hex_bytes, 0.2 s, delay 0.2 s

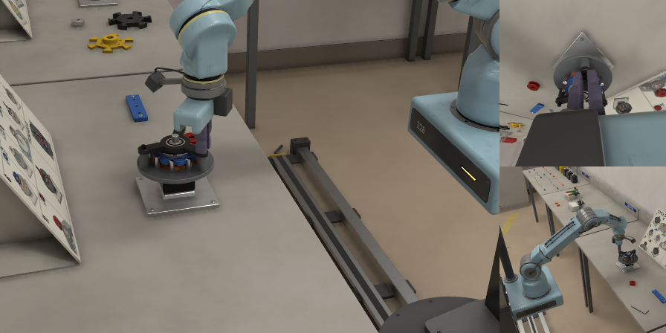R -58 627 1178, 0 100 0, -30 0 -96, 7. Base. Camera 743, 1 49 87, 100 -2 0

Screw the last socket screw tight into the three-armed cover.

8138098007FB805B89F0D800800800
